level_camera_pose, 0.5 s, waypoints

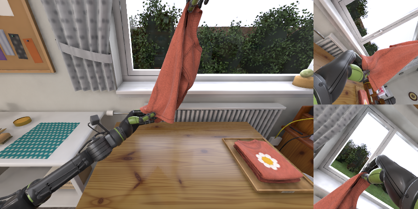R 103 -88 459, -12 66 75, -9 -76 65, 0, tips 15 41 125, 22 52 126, 4 49 126, -12 47 122, -28 49 109. L -17 261 408, 96 -25 10, 10 0 -99, 0, tips 14 -39 123, 22 -51 126, 3 -45 124, -12 -47 122, -28 -49 110. Base. Head 0 29. Camera 542, 0 48 88, 100 0 0
R526478365488566575491424565000t500500500i500500500m500500500r500500500l500500500 L496565352596475510510500401000t500500500i500500500m500500500r500500500l500500500 B500500500 E500500

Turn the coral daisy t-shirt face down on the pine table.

R537493370490571570494429570000t506543474i496474487m501487492r500501500l500501500 L476559356592534521519511402000t507462478i496526486m503509495 E500501
